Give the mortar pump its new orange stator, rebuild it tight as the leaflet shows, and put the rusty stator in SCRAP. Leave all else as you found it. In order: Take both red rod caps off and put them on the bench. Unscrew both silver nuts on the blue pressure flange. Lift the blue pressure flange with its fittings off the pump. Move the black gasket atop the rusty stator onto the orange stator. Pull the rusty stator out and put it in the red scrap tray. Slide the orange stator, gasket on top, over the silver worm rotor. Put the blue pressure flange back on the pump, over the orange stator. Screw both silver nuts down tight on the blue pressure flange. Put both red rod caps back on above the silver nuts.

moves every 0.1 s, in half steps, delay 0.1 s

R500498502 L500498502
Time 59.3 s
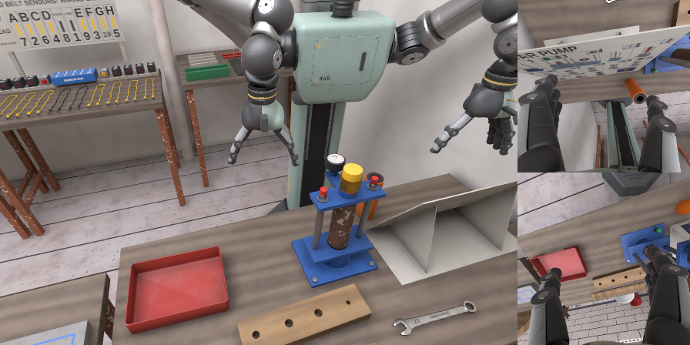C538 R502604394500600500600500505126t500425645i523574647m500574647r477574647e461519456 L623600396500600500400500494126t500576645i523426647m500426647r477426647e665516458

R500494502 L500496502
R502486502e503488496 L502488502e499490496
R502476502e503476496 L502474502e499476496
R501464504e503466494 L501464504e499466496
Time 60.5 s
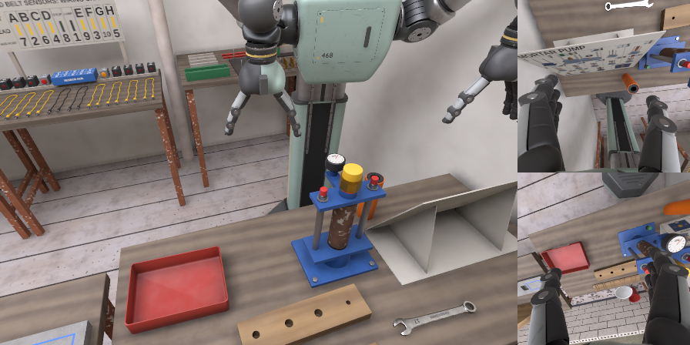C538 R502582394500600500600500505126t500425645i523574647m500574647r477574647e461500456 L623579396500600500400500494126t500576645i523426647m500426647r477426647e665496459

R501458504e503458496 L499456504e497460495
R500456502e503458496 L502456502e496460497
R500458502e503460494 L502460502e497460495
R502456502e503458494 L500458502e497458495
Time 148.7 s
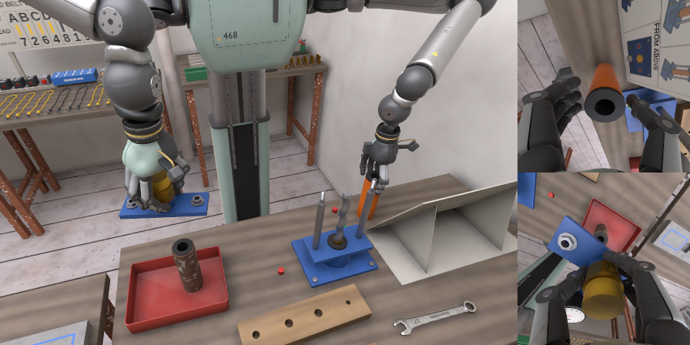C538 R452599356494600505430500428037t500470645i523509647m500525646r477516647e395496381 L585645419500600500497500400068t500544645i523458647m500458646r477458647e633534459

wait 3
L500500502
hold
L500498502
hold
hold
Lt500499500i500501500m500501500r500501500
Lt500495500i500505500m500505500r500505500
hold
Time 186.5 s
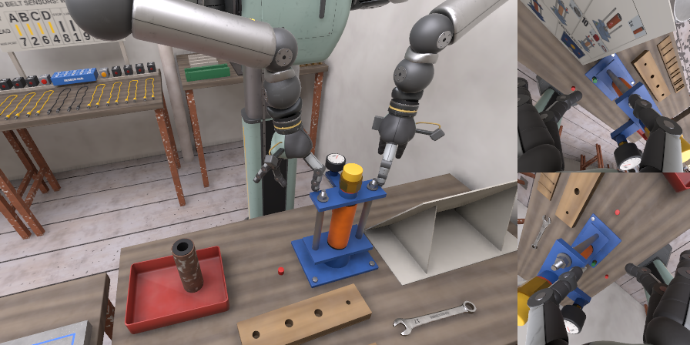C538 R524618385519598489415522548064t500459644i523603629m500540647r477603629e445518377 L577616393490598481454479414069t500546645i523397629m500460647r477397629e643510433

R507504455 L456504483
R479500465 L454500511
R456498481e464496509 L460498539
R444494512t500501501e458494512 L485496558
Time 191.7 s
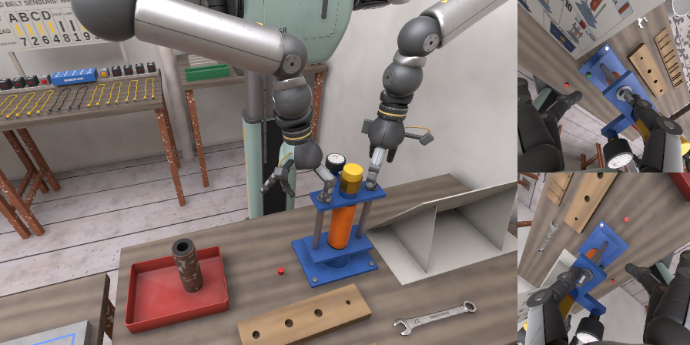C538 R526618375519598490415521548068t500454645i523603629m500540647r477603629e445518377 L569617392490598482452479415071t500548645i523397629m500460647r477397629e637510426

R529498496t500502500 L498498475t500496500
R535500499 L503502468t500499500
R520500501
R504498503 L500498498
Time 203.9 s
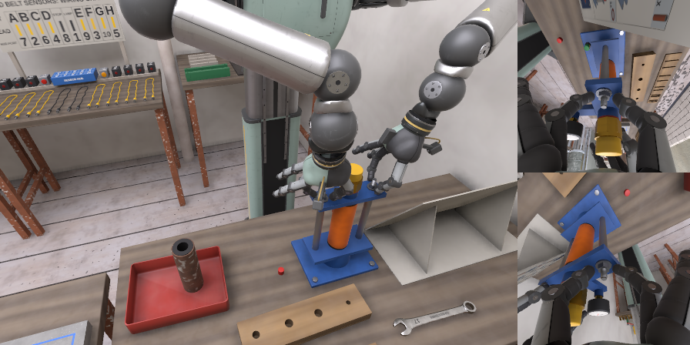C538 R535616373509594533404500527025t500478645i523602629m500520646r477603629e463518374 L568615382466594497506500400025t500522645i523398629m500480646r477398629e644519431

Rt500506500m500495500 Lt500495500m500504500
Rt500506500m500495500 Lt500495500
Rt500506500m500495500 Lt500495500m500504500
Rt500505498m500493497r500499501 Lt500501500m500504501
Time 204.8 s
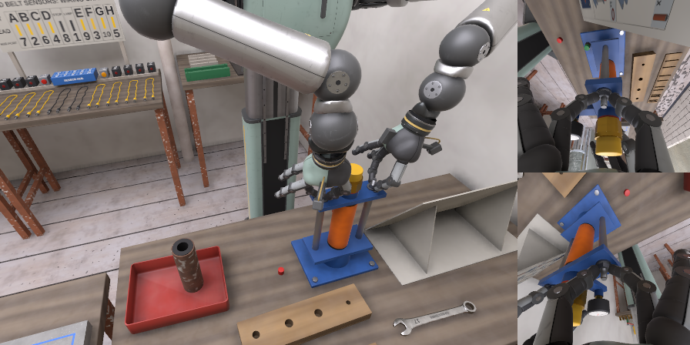C538 R535616373509594533404500527011t500486644i523597634m500514646r477597634e464518374 L568615382466594498506500400012t500516644i523401632m500486646r477401632e644519431

Ri500493505r500493505 Lt500478489i500506505r500506505
Ri500493504r500493504 L499500504500502500500i500507505m500531482r500507505
R496500501500506500500i500493504r500493504 L499500504500506500500i500507505r500507504
R495500503500510500500i500493504r500493504 L500500502500508500500i500506504r500507504
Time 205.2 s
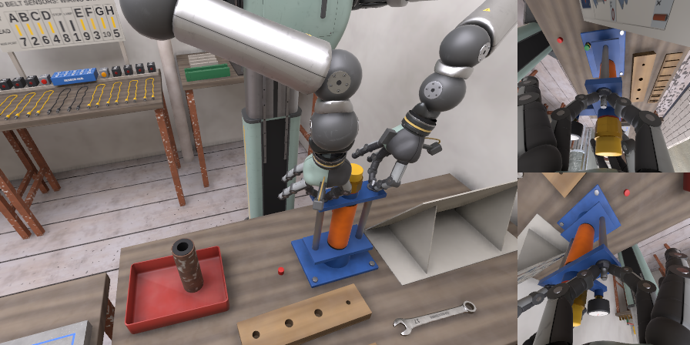C538 R535616373509594533404500527011t500486644i523588640m500514646r477589639e463518374 L568615382466594498505500400011t500515644i523408638m500486646r477409638e644519431

R495500503498510500500i500493504r500493504 L500500502500510500500i500506504r500507504
R495500503498516500500i500493504m500467481r500493504 L500500502498516500500t500479490r500507504e487490490
R495500503500528500500 L500500502498528498500r500507504
R495500503500536498500r500496502 L500500502500536498500
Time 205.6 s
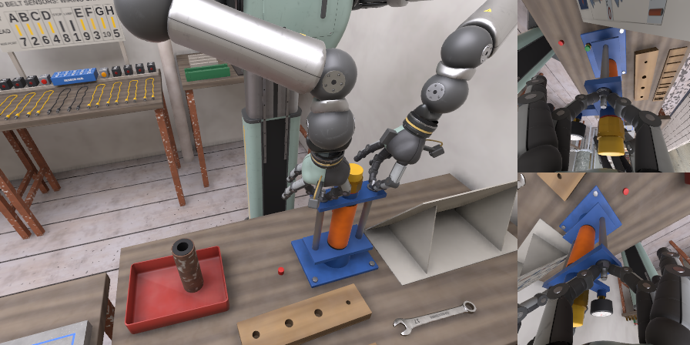C538 R535616373512594531407500537010t500486644i523580644m500514646r477581644e459520374 L568615382465594501495500400011t500515644i523414642m500486646r477417643e642517429

R495500503500538498500 L500500502500540498500r500504502
R495500503500540500500 L500500502500540500500
R495502503502540500500 L502500502500540500500
R497502504502540500500 L504502503500540498500
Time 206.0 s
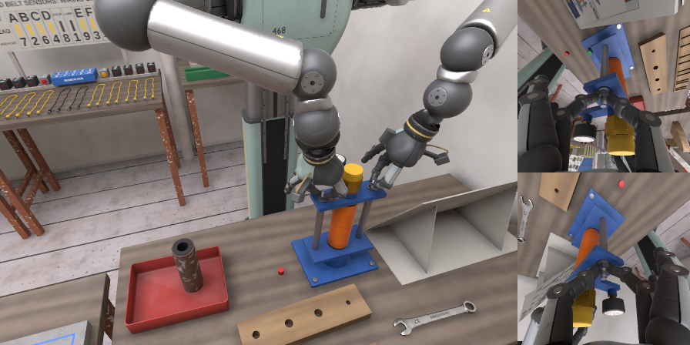C538 R535616373521594526422500562009t500486644i523579645m500513646r477578645e451523375 L567614382467594511467500406009t500513643i523415642m500486646r477421645e637515425

R497508504500540500500t500517492m500473485 L502506500500540498500t500485493m500525486
R499508504500540500500 L502508500500540498500
R499508504500540500500t500519491m500471484e475508504 L502508500498540500500t500483492m500527484
R499508504500532500500e485508506 L502506500498534500500
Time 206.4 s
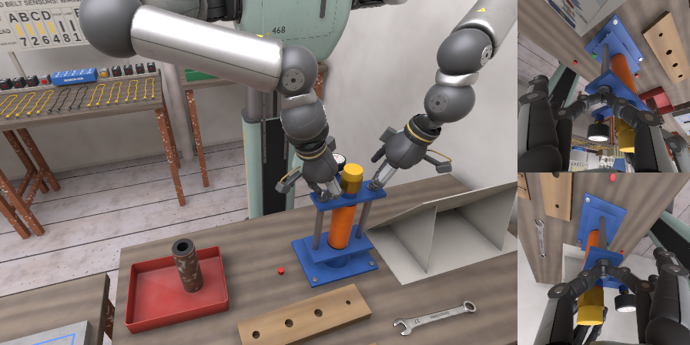C538 R535615373528594519442500582005t500488643i523579645m500511645r477578645e444525376 L567614382472594520441500419004t500512643i523415642m500490644r477422645e629512420

R500508502500520500500 L502506502498520500500
R500508502
L504508503500504500500
hold
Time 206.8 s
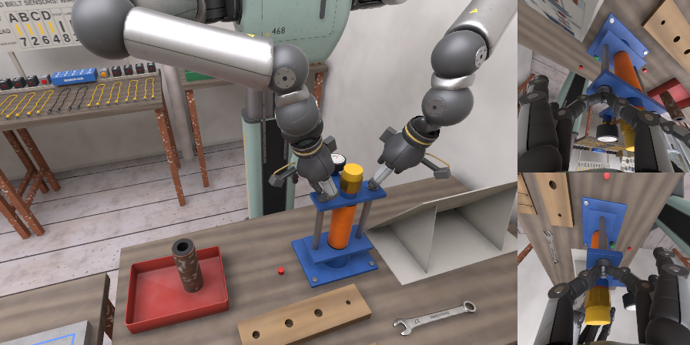C538 R534615373531594516452500588005t500488643i523579645m500511645r477578645e443526377 L567614382475594523432500427004t500512643i523415642m500490644r477422645e627511419

R500508502500502500500 L504506503498502500500
hold
R502500500500500500500 L502500500500500500500
hold
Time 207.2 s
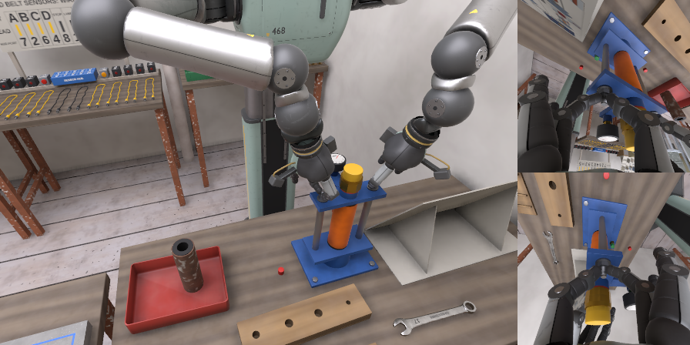C538 R534615373531594516453500588005t500488643i523579645m500511645r477578645e443526377 L567614382475594524432500427004t500512643i523415642m500490644r477422645e627511419

R502500502 L500500502
hold
R500498502500500500500 L500498502500500500500
hold
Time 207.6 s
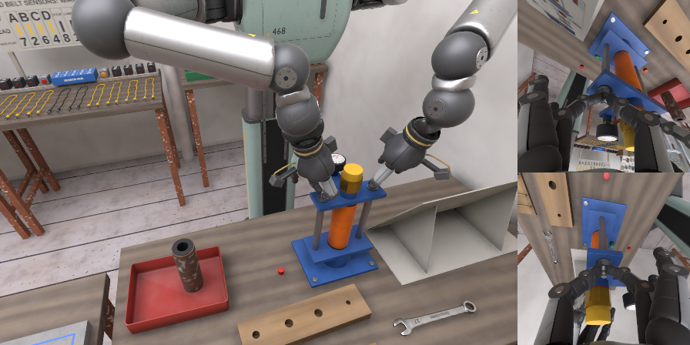C538 R535615373530594517452500588004t500489643i523579645m500511645r477578645e443526377 L567614382475594525432501427004t500512643i523415642m500490645r477422645e626511419

hold
hold
R500504502498500500500t500513494m500478489 L501502504496500501500t500487494m500520489
R499508504498498500500t500504498m500493497 L501506504494498501500t500496499m500506498
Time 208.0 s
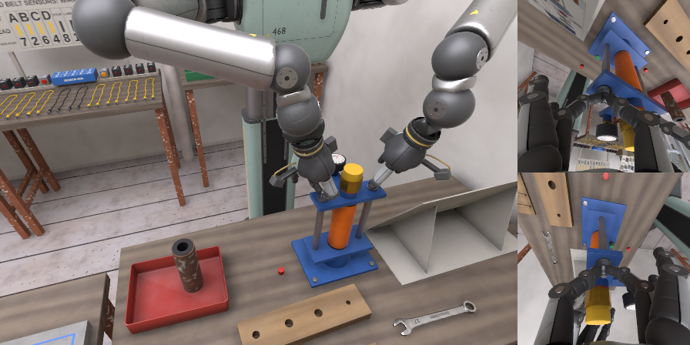C538 R535615373530594517452499588004t500489644i523579645m500511645r477578645e443525377 L567614382475593525432502426004t500511643i523415642m500490645r477422645e626511418

Rt500499500m500501500 L501508504496498499500t500501500m500499500
R500508502
R500508502t500499500 Lm500499500
Rm500502501 Lt500501500m500498501
Rt500496500m500505501 Lt500503500m500496501
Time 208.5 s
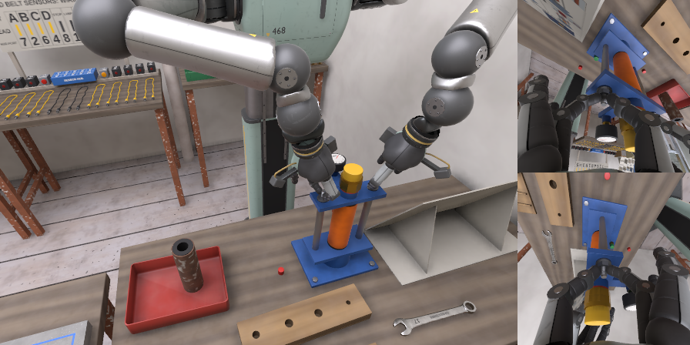C538 R535615373530594517451500587007t500487644i523579645m500511645r477578645e444525377 L567614382475594523433500426007t500513643i523415642m500489644r477422645e628511419

Rt500491501i500509495m500510502r500509495 Lt500510501i500493496m500489502r500491495
Rt500487501i500514492m500514502r500514492 L502506502t500513501i500490494m500486502r500486492
Rt500487501i500517489m500511501r500519488 L502500502t500513502i500491494m500488502r500483490
R499488504t500493501i500513491m500505500r500515490 L499484504t500507501i500494495m500496501r500487491
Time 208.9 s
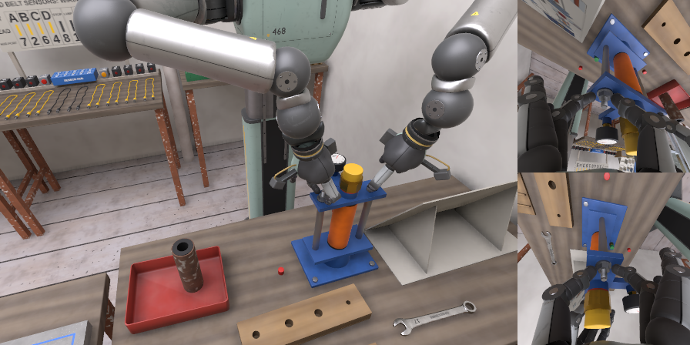C538 R535616373530594517451500587025t500479644i523588640m500521646r477588640e444526377 L568615382475594523433500426026t500522644i523408638m500478646r477412640e628512419

R495474503t500495501i500511492r500511492 L499468506500498500500t500502501i500496497r500489492
R486462500498498500500t500500501i500507494m500499500r500506495 L501448518498490498500t500499500i500496497m500502500r500493494
R468458495497496504500t500502500i500505496m500498500r500503497 L504436539499482494500t500498500i500495496
R439472487495494507500r500501499 L497452574499470490500
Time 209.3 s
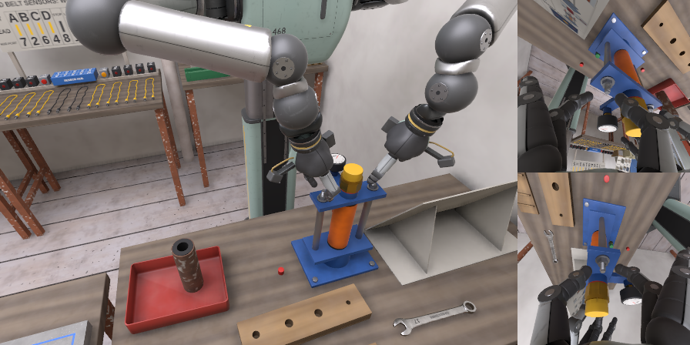C538 R532611373529594516450501587034t500473645i523601631m500524647r477601631e442524377 L568607384475594521437500422032t500526645i523404635m500476647r477399631e630508422

R414494479493492509500i500503497m500499500r500504497 L487482603500458488500i500496497r500499499
R414530479492488511500i500502498r500504496 L482520607498450486500r500499499e540514530
R434558482490486513500r500502498 L482554590498448486500i500496497
R461586488490488513500i500502498e515524492 L484586566500450486500i500496496
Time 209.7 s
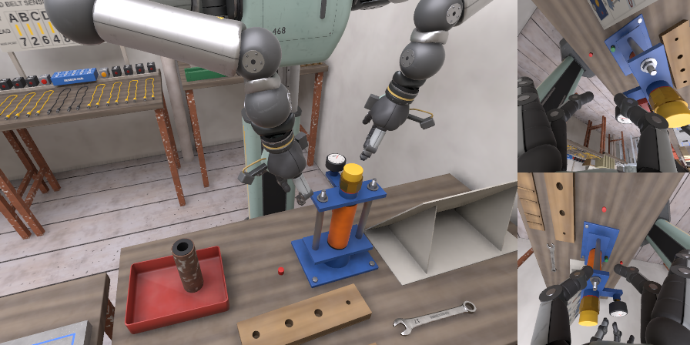C538 R514615368520597512443502582031t500475645i523601631m500523646r477602629e433522381 L565608406480597511470504405030t500525645i523400632m500477647r477398629e640509430

R487600494492490513500 L489604545500452486500
R500606500492490511500 L493612535500454486500i500497497
R504604503490490511500 L491612531498456488500i500497498e467576463
R501604506490490511500 L491612535498454488500
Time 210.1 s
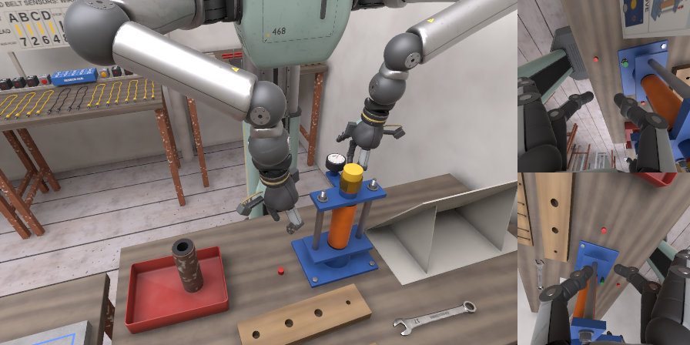C538 R512637367510599508436501577031t500475645i523601631m500523646r477602629e441531377 L563632414487599505505506400030t500525645i523400632m500477647r477397629e635525423

R501602506491490509500 L491608535498456488500i500497497
R501602504491492509500 L489610535498456488500
R502596502491492509500e553550496 L491608531498458488500i500499499
R502578502493492507500 L492592525498464490500
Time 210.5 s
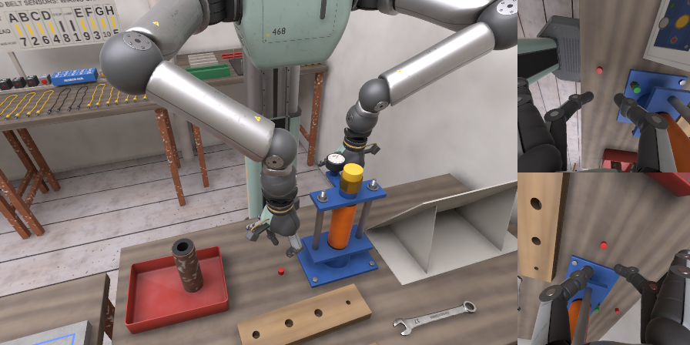C538 R512660367503600502431500572031t500475645i523601631m500523646r477602629e451543376 L561657421495600501538503408030t500525645i523397629m500477647r477397629e627544418

R502558502495494505500 L495570519497474491500
R500540502 L498548514499484494500e476536496
R500524502498500502500 L499530508
R500512502 L498514502498498500500
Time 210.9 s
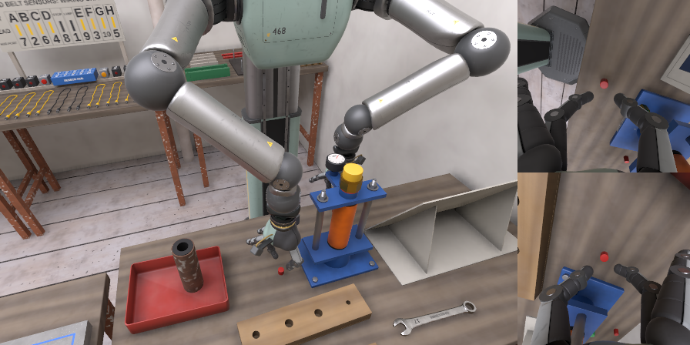C538 R512669367500600500429500570031t500475645i523601631m500523646r477602629e456548376 L561668423500600500550500413030t500525645i523397629m500477647r477397629e622553417

hold
hold
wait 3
R500496502 L500498502
hold
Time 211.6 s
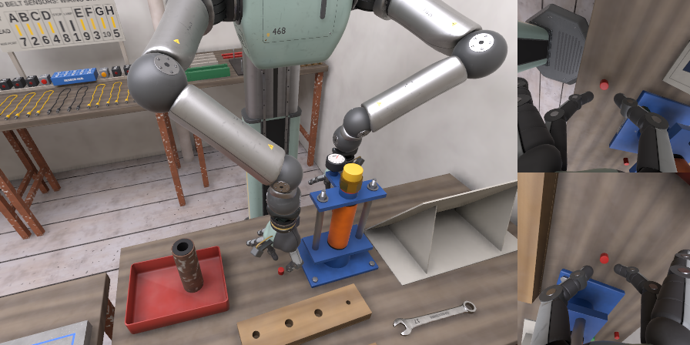C538 R512670367500600500429500570031t500475645i523601631m500523646r477602629e457549376 L560669423500600499551500414030t500525645i523397629m500477647r477397629e621554417

hold
hold
R498520502 L502520502
R498542502 L501542504e502538514
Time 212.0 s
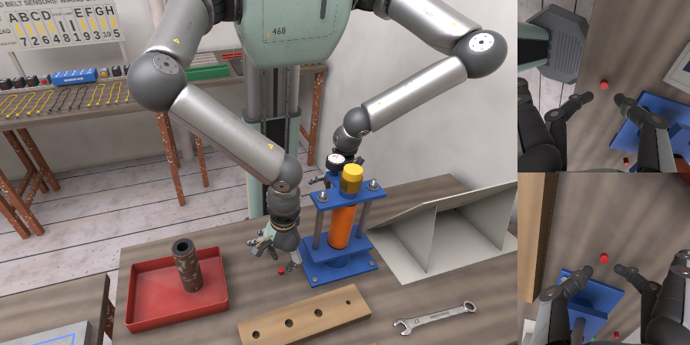C538 R512672367500600500429500571031t500475645i523601631m500523646r477602629e457550377 L560671423500600499551500414030t500525645i523397629m500477647r477397629e621555418

R498544502 L501544504e505548523
R500534502 L502536502e503536519
R500518502 L500518500e499516508
hold
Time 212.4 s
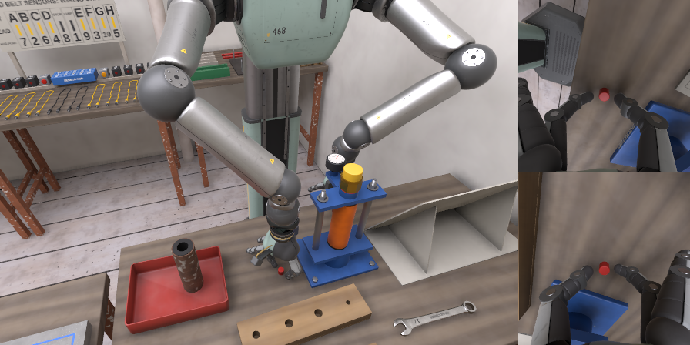C538 R512679367500600500429500570031t500475645i523601631m500523646r477602629e459554378 L561678423500600500551500414030t500525645i523397629m500477647r477397629e622562421

hold
L500498502
hold
L502500502
L504502503
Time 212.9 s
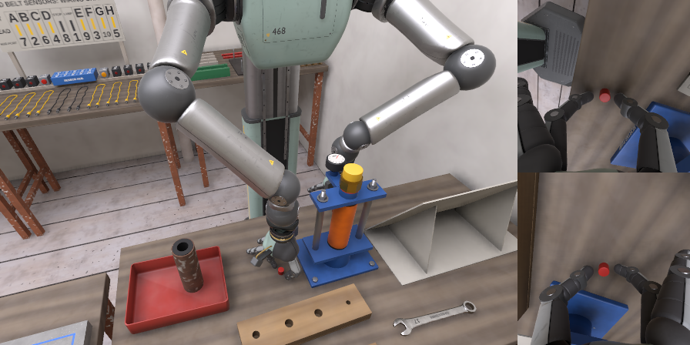C538 R512679367500600500429500570030t500475645i523601631m500523646r477602629e459555378 L560678423500600500551500414030t500525645i523397629m500477647r477397629e621563421

hold
hold
Rt500502500i500502498m500499500 Lt500499500m500502500
Rt500505500m500495500 Lt500496500m500505500
hold
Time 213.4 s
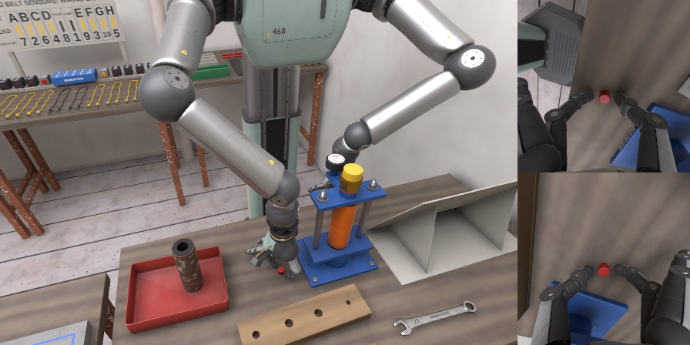C538 R512679367500600500429500570028t500477645i523600631m500522646r477602629e459555378 L561679424500600500551500414028t500524645i523397629m500478647r477397629e622563421

Rt500505500m500495500 Lt500496500m500505500
Rt500505500m500495500 Lt500496500m500505500
Rt500505500m500495500 Lt500496500m500505500
Rt500505500m500495500 Lt500496500m500505500
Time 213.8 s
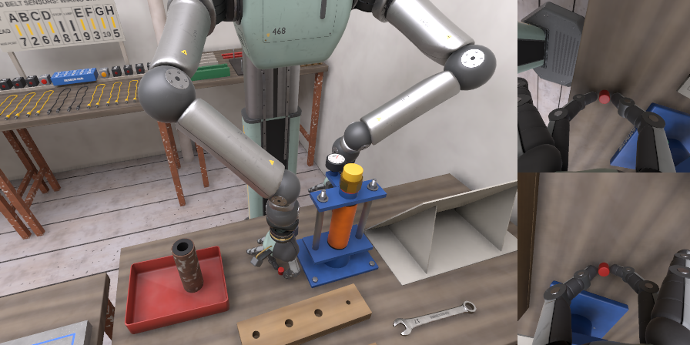C538 R512679367500600500429500570017t500481645i523600631m500517647r477602629e459555378 L561679424500600500551500414019t500520645i523397629m500483647r477397629e622563421

Rt500505500m500495500 Lt500496500m500505500
Rt500504499i500502498m500494498 Lt500498500m500502500
Rt500512495i500499500m500481491r500495504 L500500502t500493497i500502502m500512495r500502502
Rt500520490i500497503m500470483r500494505 Lt500485493i500506505m500524487r500506505
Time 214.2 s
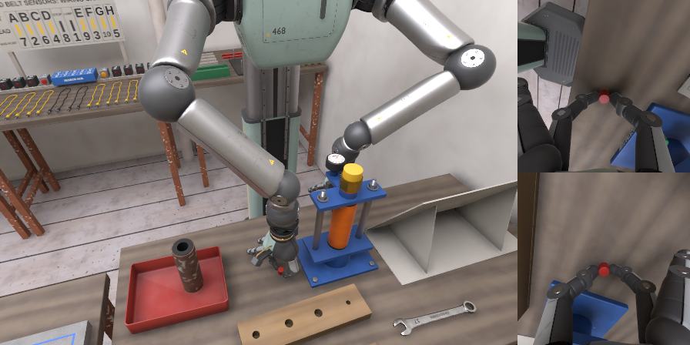C538 R512679367500600500429500570012t500484645i523599632m500514647r477602630e459555378 L561679424500600500551500414013t500517645i523397629m500486647r477398629e622563421

Rt500522489i500494504m500468481r500494505 Lt500478489m500533480
R500496502t500522489i500495504m500467482r500494505 L500496502t500479490i500506505m500531482r500506505
R500488502i500494504r500494505 L500488502i500506505r500506505
R500476502i500493504r500493505 L500476500i500506505r500506505
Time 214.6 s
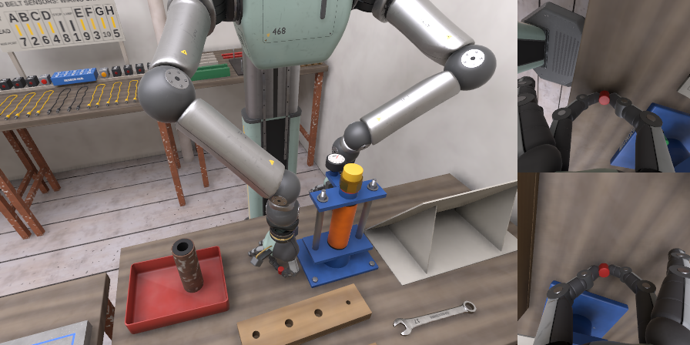C538 R512679367500600500429500570009t500486644i523594637m500513646r477595635e459555378 L561678424500600500551500414009t500515644i523403634m500488645r477404634e622563421

R500456502i500495503r500493504 L501456496500504500500i500507505r500507505
R500434502i500494504r500495503 L501436492500510500500
R500410502i500493504m500468481r500494503 L501412482500518500500
R500392502i500495503r500493504 L502394472500524500500i500504502r500504502
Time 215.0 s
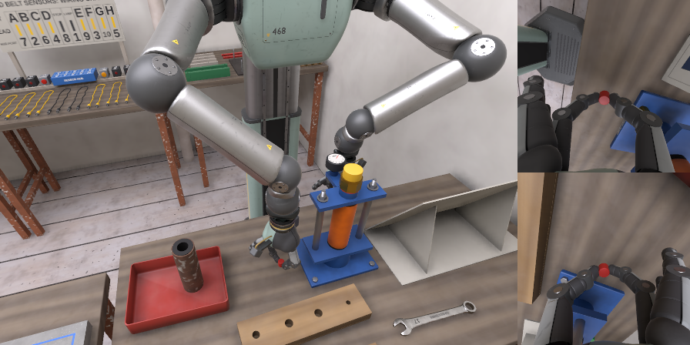C538 R512668367500600500429500570009t500486644i523587641m500513646r477588640e456549377 L561667422500600499546500411009t500515644i523411640m500488645r477411640e624557420

R500380502e477424493 L505384466500528498500e509408481
R499376504i500498501r500495503 L505382466502530498500i500504502r500504502e506402485
R499378504 L505382468502530500500i500505503r500505503e509402495
R500376502 L505380466500530500500
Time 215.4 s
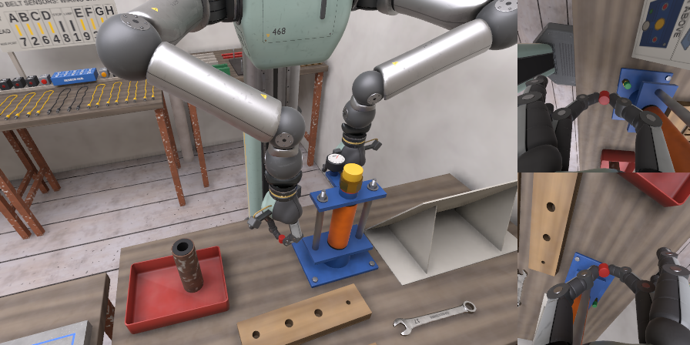C538 R512642367500600499429501571009t500486644i523582644m500513646r477581644e450534375 L562642415500600500526500404009t500515644i523415642m500488645r477415642e626539417

R500374502 L505378464500530500500
R503380505e495420509 L505382464500530498500e508408513
R523388509e517412509 L506386458500532498500e497390518
R546402515e544416506 L508398447502532500500e493402521
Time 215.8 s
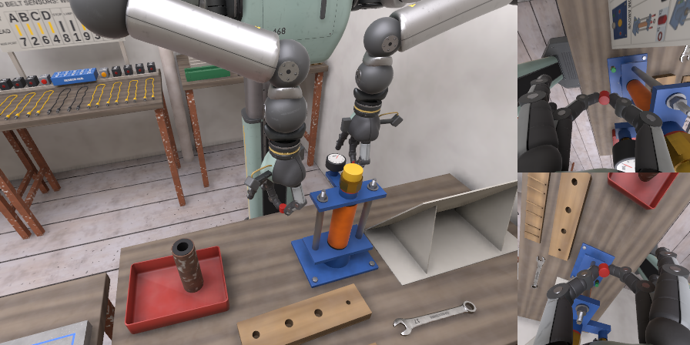C538 R513616367500600499429501571009t500486644i523581644m500513646r477580645e445517377 L563616407500600499503499400009t500515644i523419644m500488645r477419644e629518419

R573438523e575438501 L511432425502530500500
R591474526e592470495 L516468407500528500500
R582496522 L517492416500524500500
R560502517 L512500435500516500500
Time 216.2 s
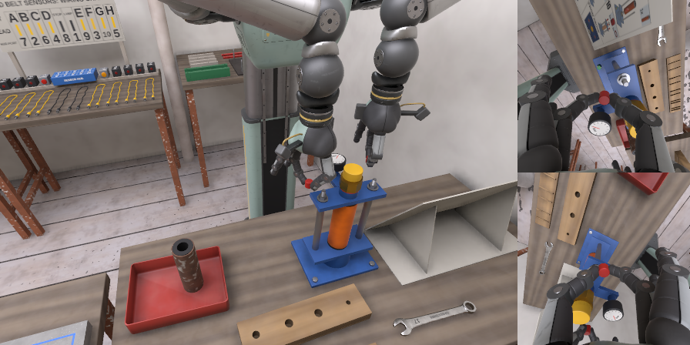C538 R529605372500600500429500571009t500486644i523581644m500513646r477580645e459504378 L566604390500600500481500402009t500515644i523419644m500488645r477419644e627503421

R533508511 L503506466498508500500
R513510508 L498510488498504500500
R501508506 L498508500
hold
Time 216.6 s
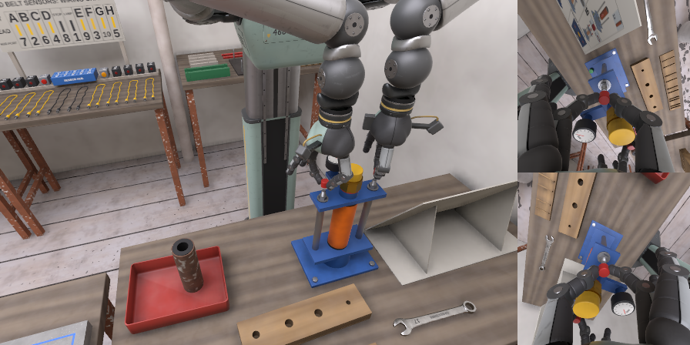C538 R535607374500600500429500571009t500486644i523581644m500513646r477580645e468506377 L567606383500600500475500403009t500515644i523419644m500488645r477419644e624505419

L500500502498500500500
hold
L500498502
L500498502
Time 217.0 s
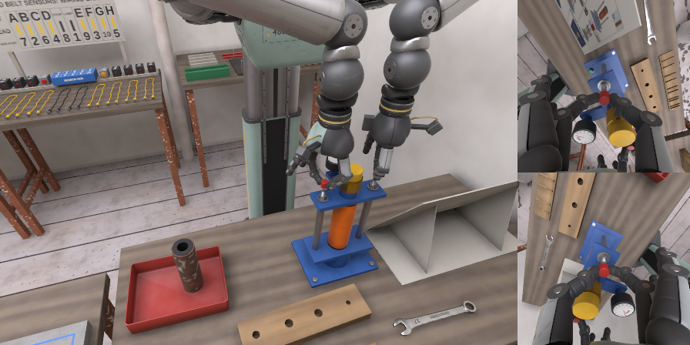C538 R535607374500600500429500571009t500486644i523581644m500513646r477580645e467506377 L567606382500600500475499403009t500515644i523419644m500488645r477419644e624505419

R498502502 L500502502
R496504499 L502508502
R494506497 L502510502
R496506497 L502508502
R498506502 L500506502
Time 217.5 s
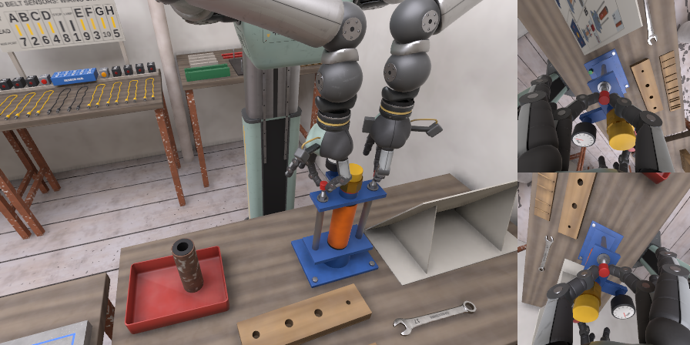C538 R535608373500600500429500571009t500486644i523581644m500513646r477580645e467506377 L567607382500600500475499403009t500515644i523419644m500488645r477419644e624506419

R501504504 L497504504
R503504505 L495504503
R503504505 L495504503
R501504504 L495504503
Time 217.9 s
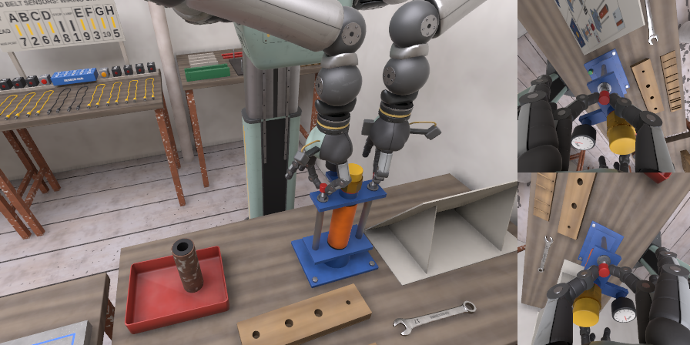C538 R535610373500600500429500571009t500486644i523581644m500513646r477580645e467507376 L567609383500600500475499403009t500515644i523419644m500488645r477419644e624507418

R501504504 L496504501
R499506504 L498504502
R498504502 L502502502
R498504500 L502502502
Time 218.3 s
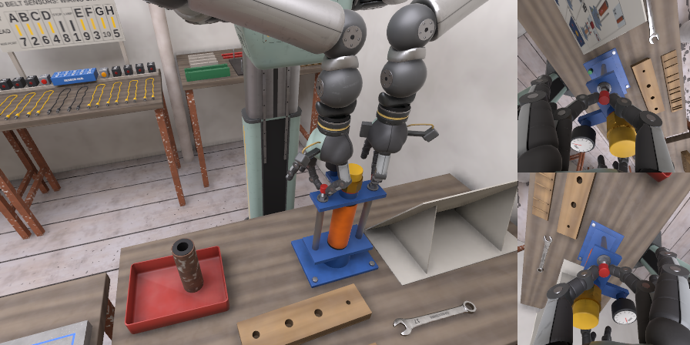C538 R535611373500600500429500571009t500486644i523581644m500513646r477580645e468508376 L567610383500600499475499403009t500515644i523419644m500488645r477419644e624507418

L502504502
R498500502
R498500502
hold
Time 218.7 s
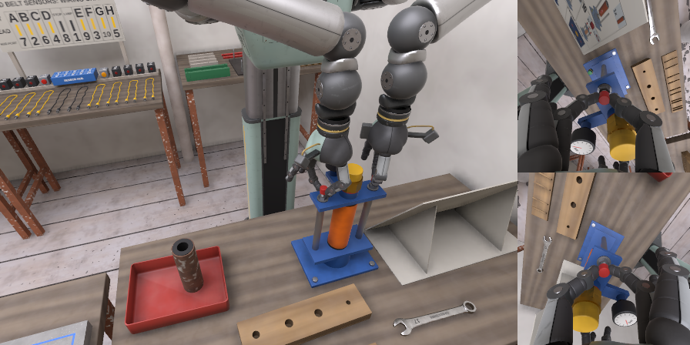C538 R535611373500600500429500571009t500486644i523581644m500513646r477580645e468509376 L567611383500600499475499403009t500515644i523419644m500488645r477419644e624508418

hold
R498504502 L500504502
R498510502 L500508502
R498512502 L500512502
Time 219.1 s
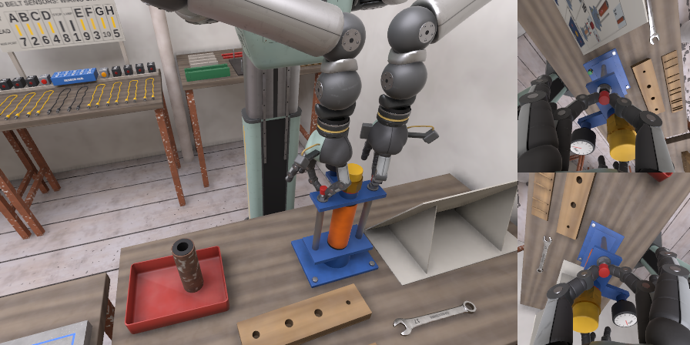C538 R535612373500600500429500571009t500486644i523581644m500513646r477580645e468509376 L567611383500600499475499403009t500515644i523419644m500488645r477419644e624508418

R498512500 L500514502
R498514500 L500514502
R498514500 L502514502
hold
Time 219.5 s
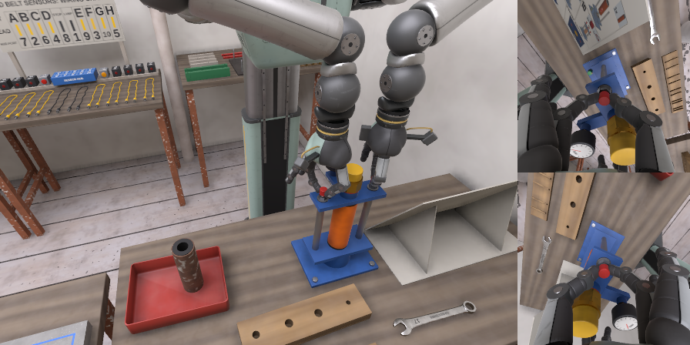C538 R535613373500600500429501571009t500486644i523581644m500513645r477580645e468510376 L567612383500600499475499403009t500515643i523419644m500488645r477419644e624509417

R498512500
R498506500 L500508502m500530484
R498500500 L500502502
R498496500 L500498502
R498492500 L500494502
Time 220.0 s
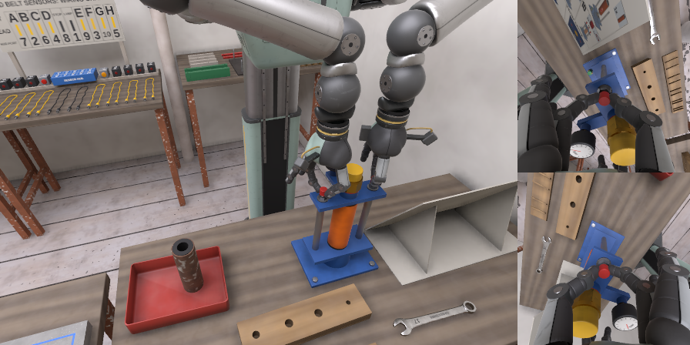C538 R535613373500600500429500571009t500486644i523581644m500513645r477580645e468510376 L567612383500600499475499403009t500515643i523419644m500488645r477419644e624509417

L500494502
L500494502
hold
hold
R498496500498496500500t500511496m500483493 L500498502500498500500t500489496m500516493
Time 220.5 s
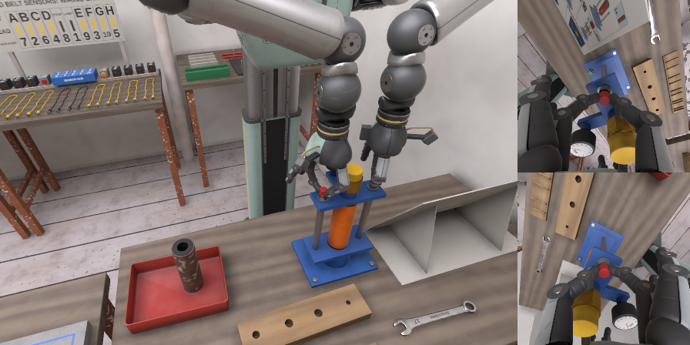C538 R535613373500600500429500571009t500486644i523581644m500513645r477580645e468510376 L567612383500600500475500403009t500515644i523419644m500488645r477419644e624509418

R498496500498494500500t500501500m500499500 L500498502500494500500t500499500m500501500
R498496500500496500500t500499500m500501500 Lt500501500m500499500
R498498500500498500500
Rt500500499m500500499 L500500502t500500499m500500499
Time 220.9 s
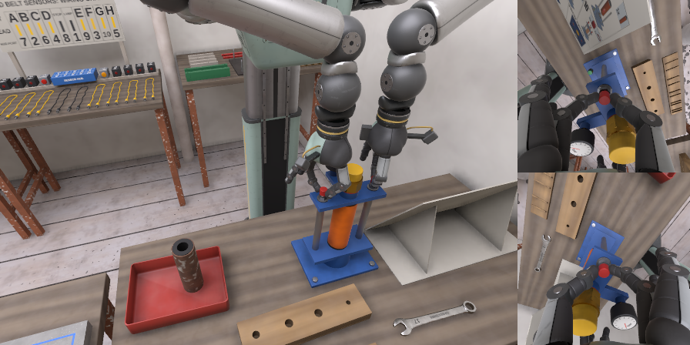C538 R535613373500600500427500569013t500484645i523581644m500515646r477580645e468509376 L567612383500600500477500403013t500517645i523419644m500487646r477419644e624509418

Rt500499499m500500499 L500500502t500500499m500499499
Rt500495500i500501499m500504500r500501499 Lt500505500i500499499m500495500r500499499
Rt500490500i500511493m500509500r500512493 Lt500511500i500489493m500488500r500489493
Rt500487500i500514492m500512500r500517489 Lt500514501i500487492m500486501r500487492
